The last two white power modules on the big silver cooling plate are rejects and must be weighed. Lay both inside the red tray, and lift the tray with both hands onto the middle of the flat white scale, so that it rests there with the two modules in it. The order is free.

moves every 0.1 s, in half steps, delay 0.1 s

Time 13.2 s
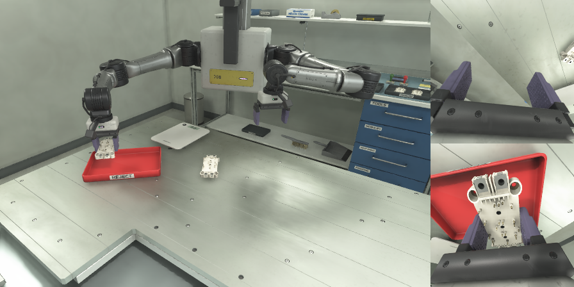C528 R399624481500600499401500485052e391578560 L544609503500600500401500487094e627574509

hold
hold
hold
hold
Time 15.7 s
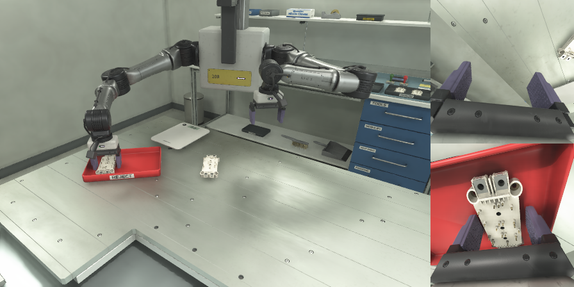C528 R397644483500600500401500486072e390588564 L542609503500600500401500488094e623574509

R504454497
R513428498499502502504e491462500
R525418500500504500503e492458498
R555434500500506500500e501470494
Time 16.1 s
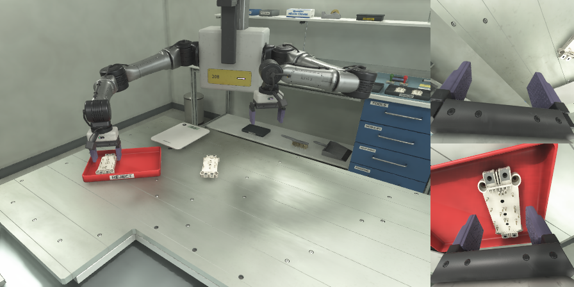C528 R399633483500600499401500487072e389584564 L542609503500600500401500488094e623574509

R583462502500506500504e509488487
R605488505500506500500e515498481
R606502506501506498504
R606504503501504498500
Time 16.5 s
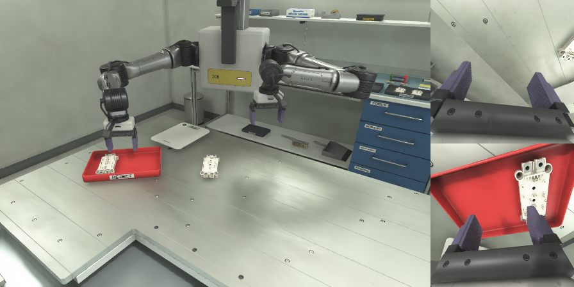C528 R417626483500600499400500491076e390580561 L542609503500600500401500488094e623574509

R604504502500504500500
R606508503500506500500
R605512505501506498503
R605514505501506498500e544510465
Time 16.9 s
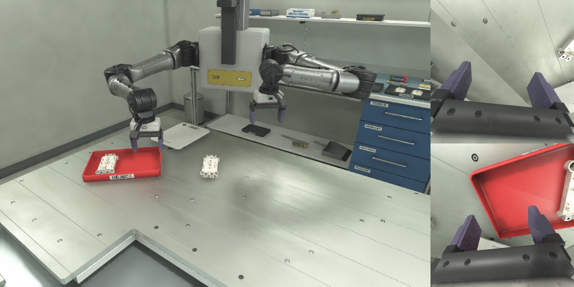C528 R438627484500600499400500495082e396582555 L542609503500600500401500488094e623574509

R604512502500506500500e547506464
R606510503500506500500e552506463
R606510506500504500504
R608508507500504500500
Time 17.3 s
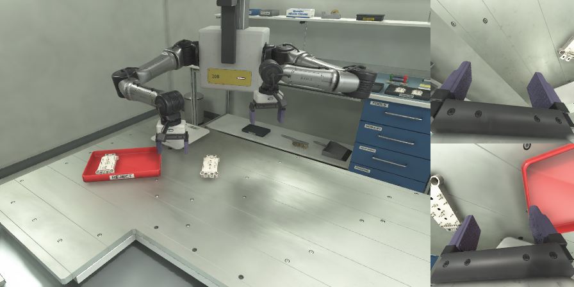C528 R460630485500600500400500499086e406584548 L542609503500600500401500488094e623574509

R606512506500506500500
R598516504500506500500
R587520504500504500500
R567522502501504498500
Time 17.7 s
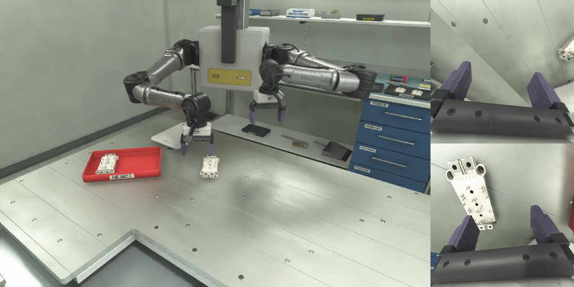C528 R482633486499600500400499503086e419587540 L542609503500600500401500488094e623574509

R546518500501502498505
R523510499e515500493
R509502500498500499500
hold
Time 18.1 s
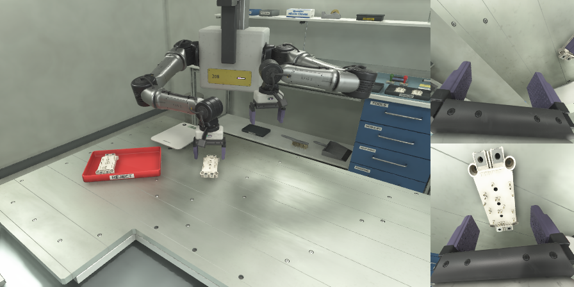C528 R490636486500600500400500504087e427589537 L542609503500600500401500488094e623574509

R497498501500500500497
hold
hold
hold
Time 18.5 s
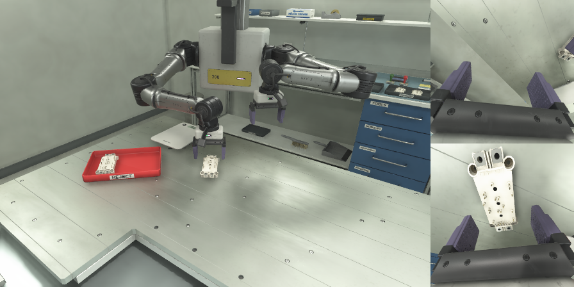C528 R490635486500600500400500504088e427589537 L542609503500600500401500488094e623574509

R500518487500504500494
R502534476500506500484
R504542477
R502536483499500502463
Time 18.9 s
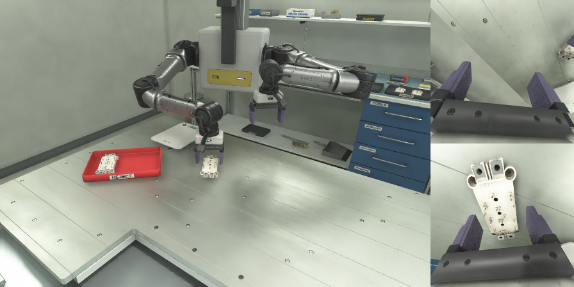C528 R490640483500600500400500507072e429591537 L542609503500600500401500488094e623574509

R500524491
R499512497
hold
hold
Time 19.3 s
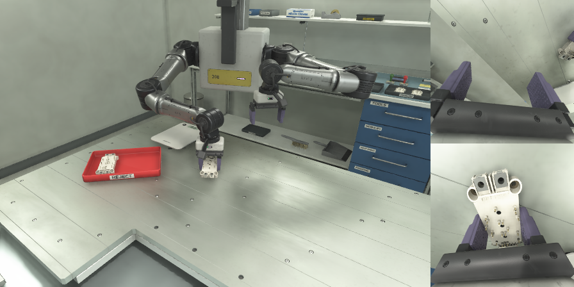C528 R491644481500600500400500507052e431593537 L542609503500600500401500488094e623574509

R500482500
R498458499
R488432498498488499500
R471422498500478500500
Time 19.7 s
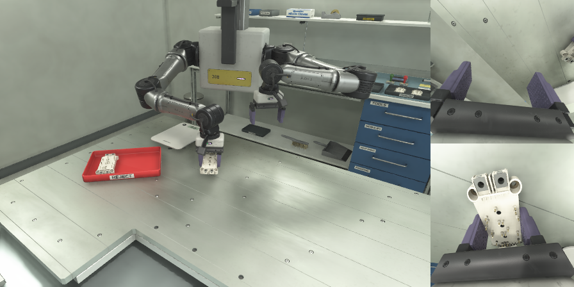C528 R490639481499600500400499506052e431591536 L542609503500600500401500488094e623574509

R463436500500478500500
R469462503501484498500e475474504
R482484504500490500500
hold
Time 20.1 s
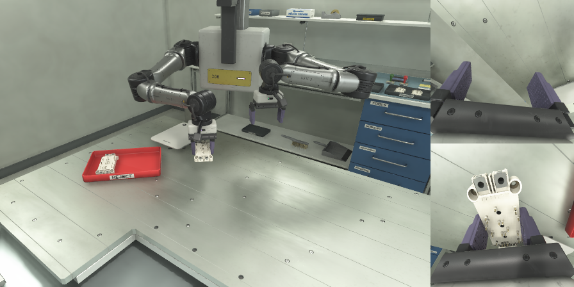C528 R484628482500600500400500492052e425584537 L542609503500600500401500488094e623574509

hold
hold
R476496503
R449492506
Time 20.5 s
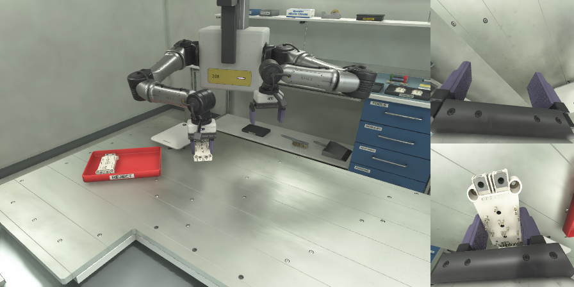C528 R483628482500600499400500491052e424584537 L542609503500600500401500488094e623574509

R420488509
R403486511503498499500
R393490512
R390494513500496500500e428490545
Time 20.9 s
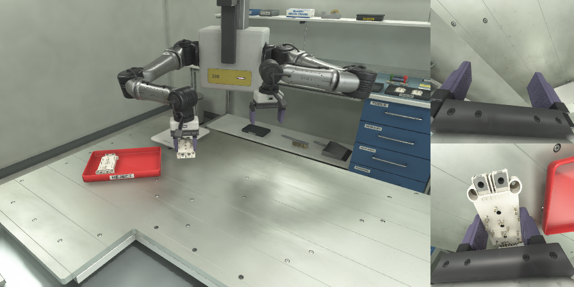C528 R466626484500600500401500490052e413583543 L542609503500600500401500488094e623574509

R389494515e430488548
R388492514500498500500e436488550
R393490512e445490547
R401492510502498501500e455492541
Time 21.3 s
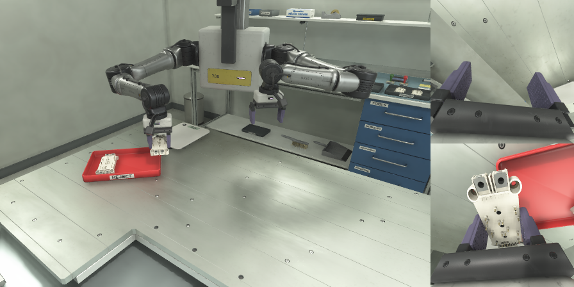C528 R443624487500600500401500488052e399581553 L542609503500600500401500488094e623574509

R424494506e467492532
R446496503500498500500
R472498501
hold
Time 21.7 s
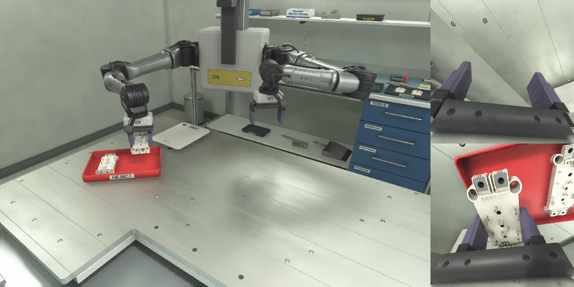C528 R428624488500600500401500487052e391580560 L542609503500600500401500488094e623575509

hold
hold
hold
R499516497
R498536495
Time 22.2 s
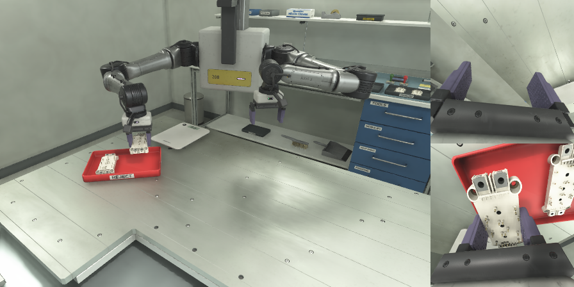C528 R428624488500600500401500487052e391580560 L542609503500600500401500488094e623574509

R498556495498498499500
R497562496
R498556499
R499544497
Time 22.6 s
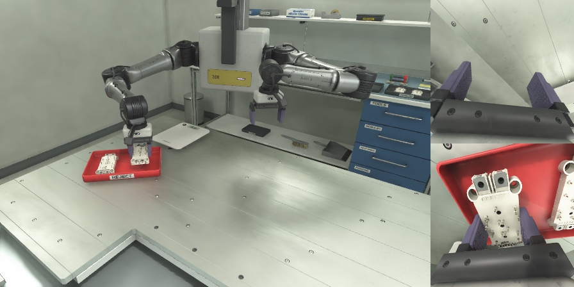C528 R428636487501600500401501486052e392585561 L542609503500600500401500488094e623574509

R499534497
R499530497500500500520
R499520497
R499508497
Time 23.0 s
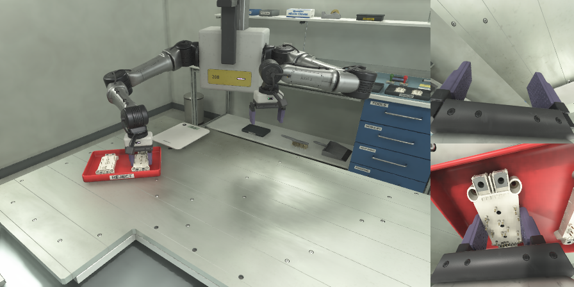C528 R428643487501600499401501486052e393589561 L542609503500600500401500488094e623574509

R500504500
hold
R500504500500500500500
hold
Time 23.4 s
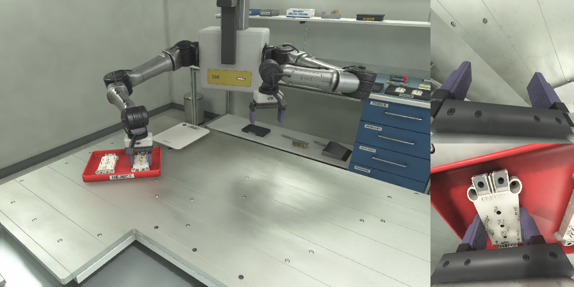C528 R427643486500600499401500486052e393590560 L542609503500600500401500488094e623574509

hold
hold
hold
hold
hold
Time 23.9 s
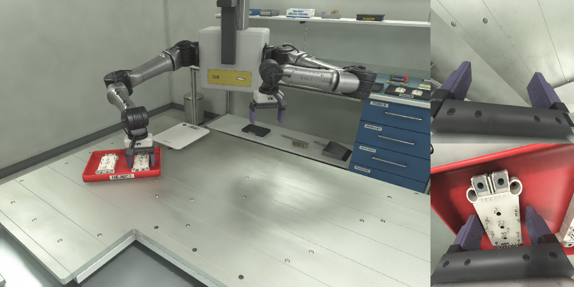C528 R427644486500600499401500486072e393590560 L542609503500600500401500488094e623574509

R502478501 L478506499500500500496
R497454501500500500494 L450510495500500500490
R483432498e489462503 L419516490
R465430497500500500487e485458506 L400522487500500500483
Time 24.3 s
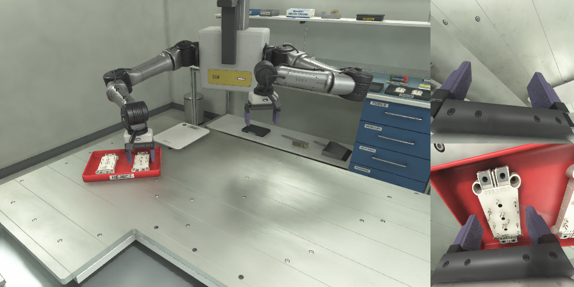C528 R427637487500600499401500486072e393588560 L536610502500600500401500488094e618575507

R440448492 L393526487
R415476488502500501492 L393526487500498500487
R403492486 L393524487
R400498482500500500493 L393524487499500502494
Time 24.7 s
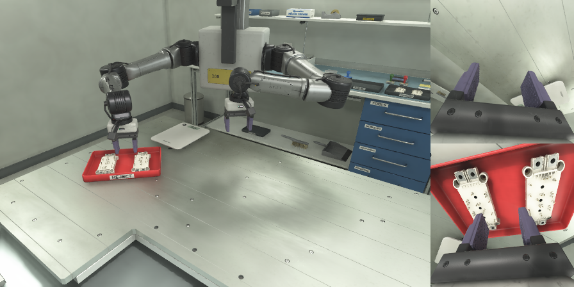C528 R413628485500600500401500486052e390582562 L514615500500600500401500487071e598578498

R400506482 L393524487499500502500
R403514481499500502494 L393526487499500502493
R409520482499500502500 L391526486e394506497
R419522485e512500486 L391524483500498500494e393502503
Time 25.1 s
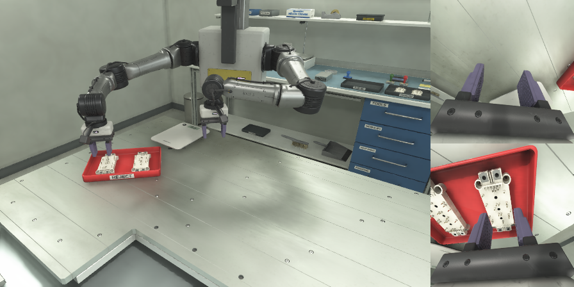C528 R393630481500600500401500486039e389581563 L491621497500600500401500487058e576582495

R437520491500500500497 L391520483e394502510
R455516494 L393520487499500502493
R476512498 L397522489497500501500
L398524487497500501495
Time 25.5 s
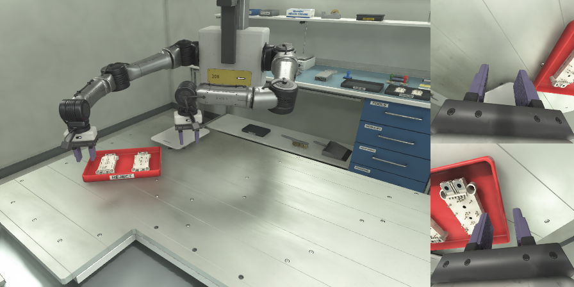C528 R381634479501600500401501486036e392582560 L469625494500600500401500486044e553582497

L398526486
L403528486499500502497
L423528487
L447524489
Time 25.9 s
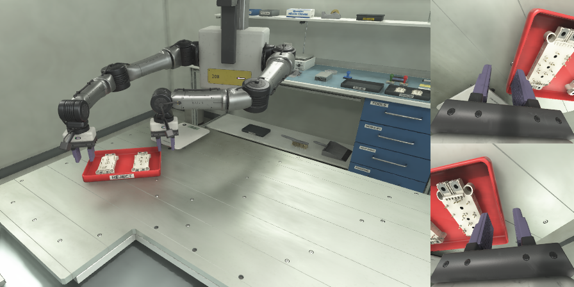C528 R380634479500600500401500486036e392582560 L448631492500600500401500486036e531584505

L475514491
hold
hold
hold
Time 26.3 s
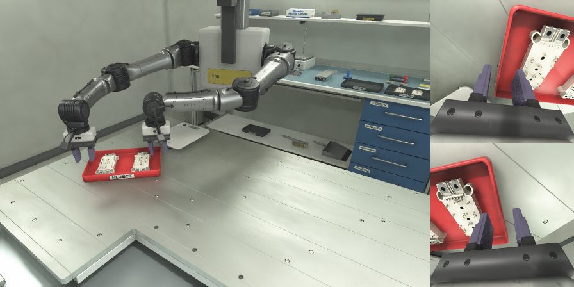C528 R380634479500600500401500486036e392582560 L444633490500600500401500486036e523585510

R499518506500500500493 L501522498500498500493
R500536512497500501490 L502544496500498500490
R501544510 L503552499e496520507
R502538505500500500468 L501544498500500500464e497514505
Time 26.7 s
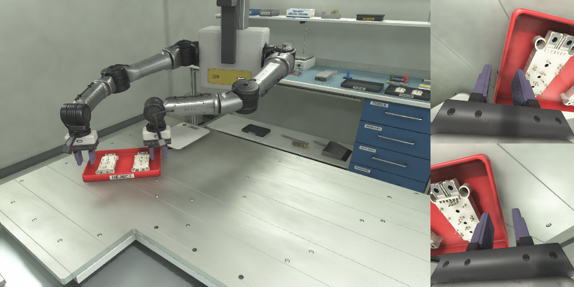C528 R381639481500600499401500486028e391584561 L444639490500600500401500485036e523587510

R500524500 L499526497
R500510500 L499510497
hold
R499500502
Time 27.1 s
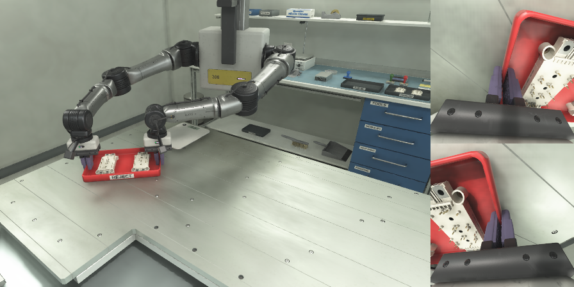C528 R381643481500600499401500486004e391587561 L444644490500600500401500485005e522589511

hold
hold
R502484501 L500486500
R503466504500500500500 L504468502
R504446509500502500500 L505450503
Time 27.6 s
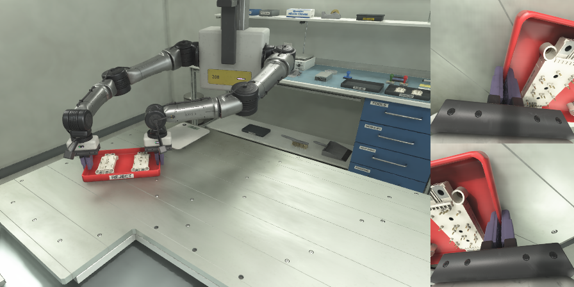C528 R381643481500600499401500486004e391586562 L444643490500600500401500486004e523589511

R504442514500504500500e477468522 L506444501500502500500
R507452520500506500500 L511454501500504500500
R510464524501506498500 L512470502500506500500
R507482517501504498500 L509486500
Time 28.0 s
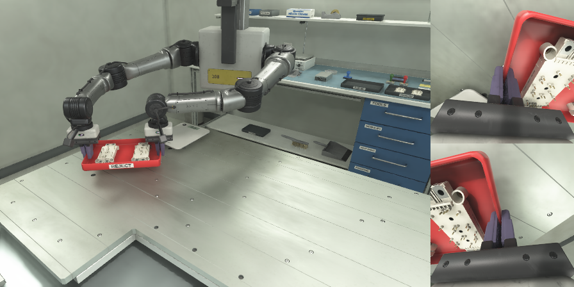C528 R382632484499600499401499489004e387581566 L446634491500600500401499489004e526584508

hold
hold
hold
R513496518 L515498515
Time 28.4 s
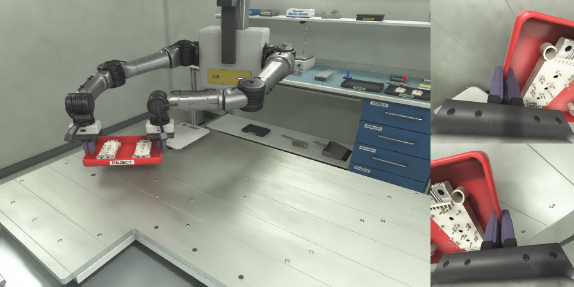C528 R383630486499600499400499492004e385580568 L447632491499600500400499491004e527584507

R531496540 L531498535
R548496563 L546498557
R559498576 L552498572
R563498580 L557498579e554508480
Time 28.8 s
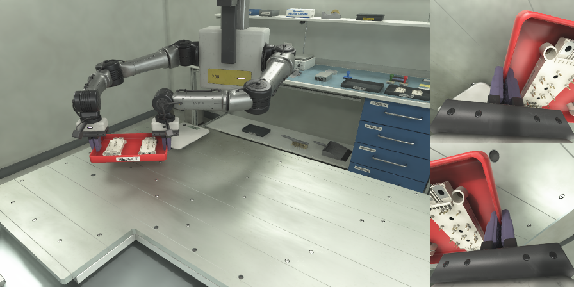C528 R388630493499600499400499492004e381581575 L452632498499600499400499491004e534586504

R566498579 L561498581
R569498579e477496551 L563496580
R569496579e480494546 L563494580
R567494578e483498543 L561494581
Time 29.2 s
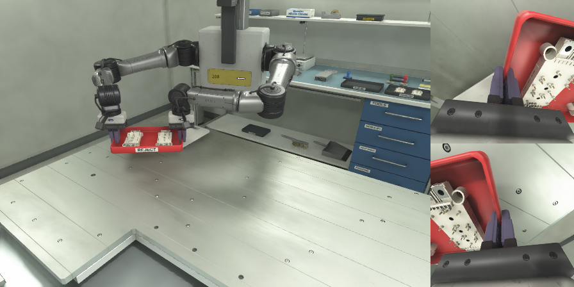C528 R401630510499600499400499492004e374581587 L465632515499600499400499491004e546588500

R565496577e486500538 L555496583
R565496577e488498534 L555494583501498498500
R562500575e490502531 L553496582
R553504565e494504524 L546502566
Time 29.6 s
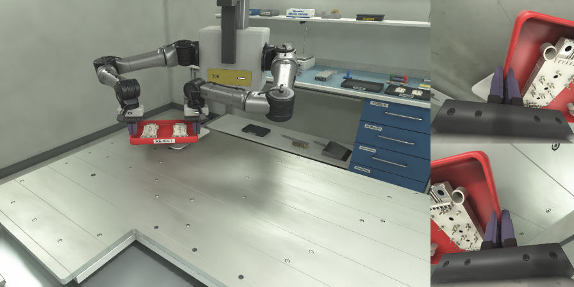C528 R414630526499600499400499491004e371581595 L478632532499600499401499490004e553590499

R541514550e496506516 L535512549
R527526531 L522524530
R515536515 L512534520
R506536506 L504534509
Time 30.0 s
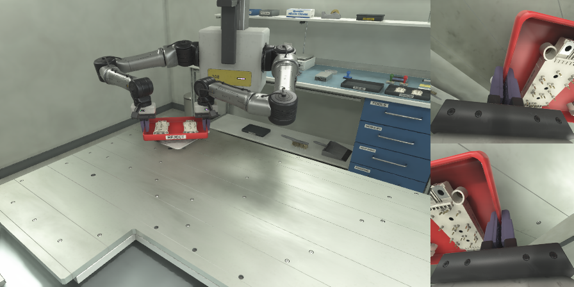C528 R423633537499600499400499491004e370582600 L487634543500600500400500490004e555594499

R501530503 L499526502
R498516499 L498512499
hold
L498504499
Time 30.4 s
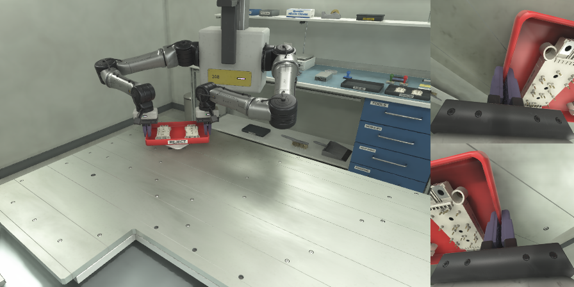C528 R423638539500600499400500491004e370585600 L487639544500600500400500490004e556597500

R501504498500500500500
R501508498500500500520 L498504499500498500520
hold
hold
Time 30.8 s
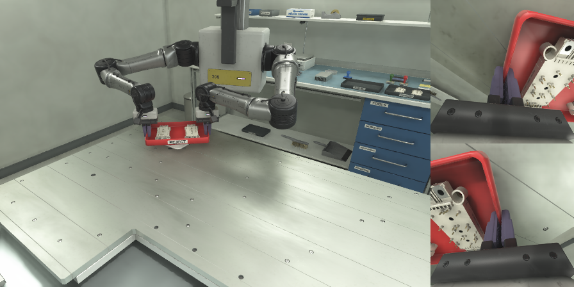C528 R423639539500600499400500491004e370585600 L487639544500600500400500490004e556597500

hold
hold
hold
hold
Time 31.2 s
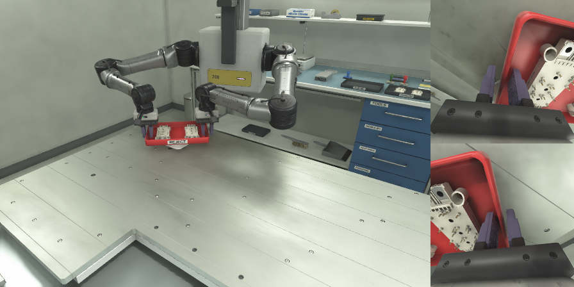C528 R424640538500600499400500491022e370585600 L487640544500600500401500489024e556598500

hold
R500496500 L500496500
R499478502 L500476500
R497454501500500500511 L497452501500500500511
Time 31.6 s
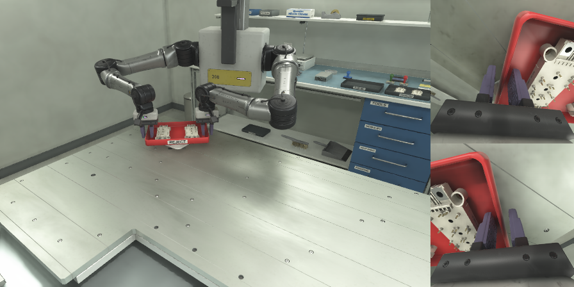C528 R424639538500600499400500491024e370585600 L487640544500600500401500489024e556598500

R492426498 L500424500
R481408497500500500522 L511406501500500500522
R460410494 L537410504e518422480
R442428493500500500522 L561428506500500500524e541416479
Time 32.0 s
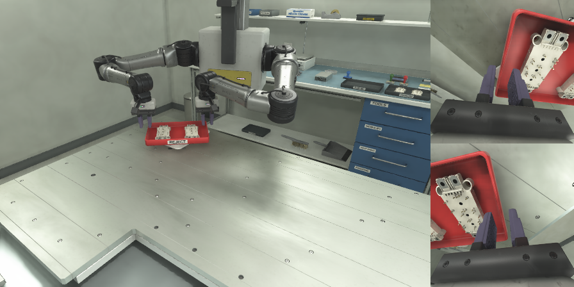C528 R422625538500600499400500491028e369580601 L488625544500600500401500489026e555590498

R443452496e492472532 L563452505e547440485
R455474498 L550470505
R472490501 L526486503
hold
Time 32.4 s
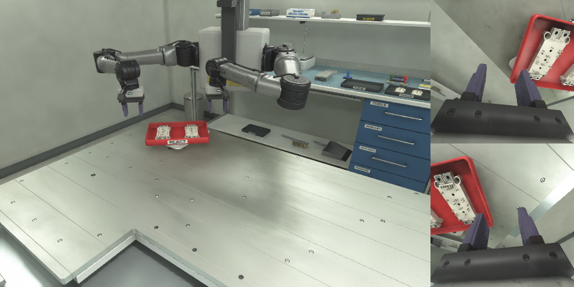C528 R411614537500600499400500491050e368574607 L499614546499600500401499489050e563578495

R498500499
L500500500
hold
hold
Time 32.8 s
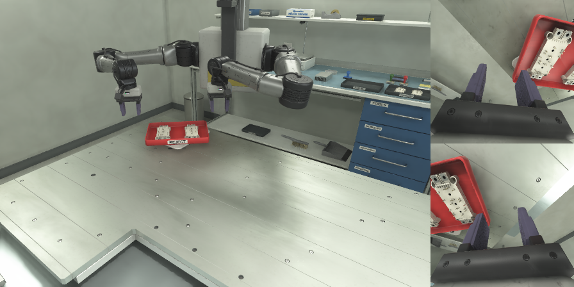C528 R410614537500600499400500491050e368574607 L500613546500600500401500489050e564577495

hold
hold
hold
hold
